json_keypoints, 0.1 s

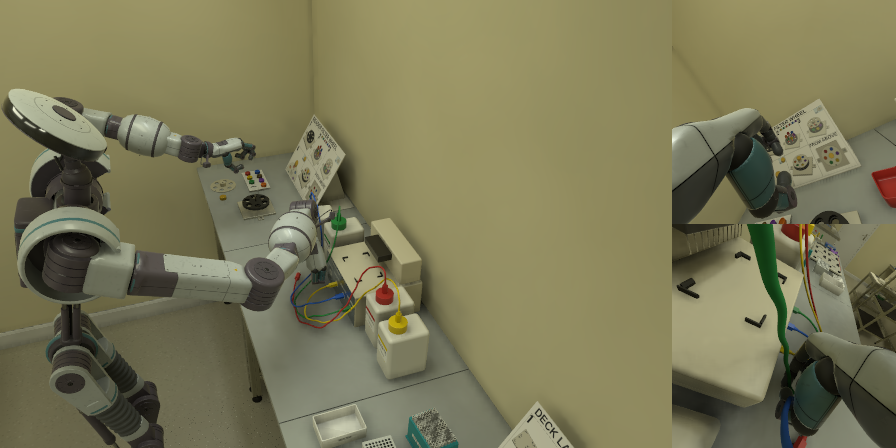R 724 87 44, 8 22 -97, -13 -97 -23, 0, tips 24 46 133, 28 66 136, 9 55 93. L 603 631 243, 54 15 -83, -80 -21 -56, 16, tips 24 -33 133, 26 -84 135, 9 -54 93. Base. Camera 250 -1488 1394, 27 78 -56, 95 -33 0
{"right": {"points": [714.7, 60.9, 160.7, 725.6, 96.8, 46.3, 723.1, 77.4, 41.8], "thumb": [24.0, 46.2, 133.4], "index": [27.7, 65.6, 135.7], "middle": [8.6, 54.5, 93.0]}, "left": {"points": [538.6, 613.6, 343.2, 588.3, 627.5, 233.4, 617.2, 635.1, 253.3], "thumb": [24.2, -32.7, 133.1], "index": [25.7, -83.7, 135.0], "middle": [8.7, -54.5, 93.1]}, "base": [0.0, 0.0, 0.000]}

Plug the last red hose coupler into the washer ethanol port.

{"right": {"points": [712.6, 61.2, 162.3, 723.5, 97.1, 47.8, 721.0, 77.7, 43.3], "thumb": [23.9, 45.2, 133.4], "index": [26.8, 72.6, 135.7], "middle": [8.5, 54.6, 93.2]}, "left": {"points": [538.5, 613.6, 343.3, 588.2, 627.4, 233.4, 617.3, 635.1, 253.5], "thumb": [24.4, -32.3, 133.3], "index": [25.5, -83.7, 135.1], "middle": [8.7, -54.2, 92.8]}}
